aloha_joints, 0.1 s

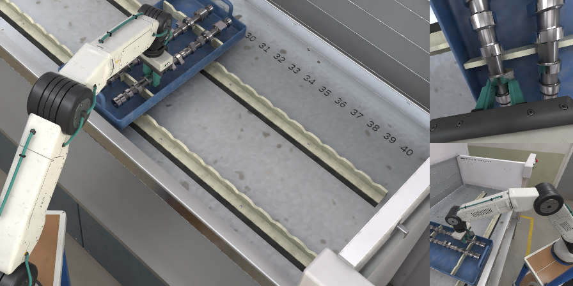R joints -62 39 73 0 69 17, 570 602 68, 0 -1 -100, -70 71 -1, 24. Camera 563 -724 1632, 9 57 -81, 100 -4 9
[-1.084, 0.674, 1.270, -0.005, 1.202, 0.304, 0.22]

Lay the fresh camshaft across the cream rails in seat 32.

[-1.083, 0.665, 1.272, -0.004, 1.210, 0.303, 0.00]
